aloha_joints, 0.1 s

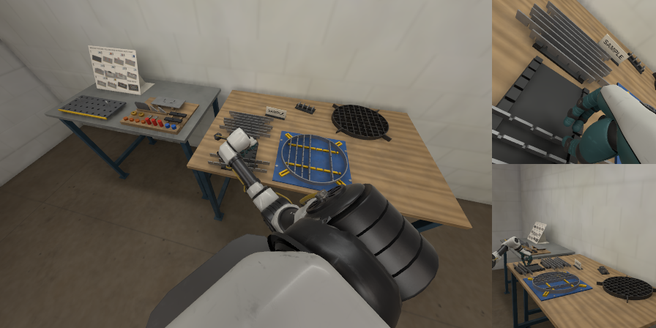R joints 16 11 88 -19 -81 53, 496 -388 69, 0 -1 -100, 58 -82 1, 12, tips 15 33 124, 24 60 126, 7 60 125, -10 40 66, -21 39 60. Torso joints 453. Base. Head -38 52. Camera 51 -50 698, 48 -38 -79, -62 -79 0
[0.281, 0.196, 1.531, -0.330, -1.415, 0.922, 0.12, 0.015, 0.033, 0.124, 0.024, 0.060, 0.126, 0.007, 0.060, 0.125, -0.010, 0.040, 0.066, -0.021, 0.039, 0.060, 0.453, 0.000, 0.000, 0.000, -0.664, 0.908]

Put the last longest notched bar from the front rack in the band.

[0.307, 0.154, 1.485, -0.339, -1.356, 0.850, 0.12, 0.015, 0.034, 0.124, 0.024, 0.059, 0.126, 0.007, 0.059, 0.125, -0.010, 0.040, 0.065, -0.021, 0.039, 0.060, 0.453, 0.000, 0.000, 0.000, -0.664, 0.908]
